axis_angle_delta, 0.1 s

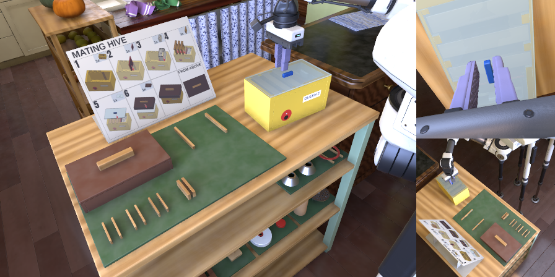R 688 -53 176, 1 0 -100, 100 0 1, 18. Base. Camera 39 479 594, 71 -29 -64, -45 -89 -9

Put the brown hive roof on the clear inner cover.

position: 0.0 5.4 0.7; rotation: -0.04 -0.09 1.00 0.5; gripper: 3.6
base: 0.0 0.0 0.0
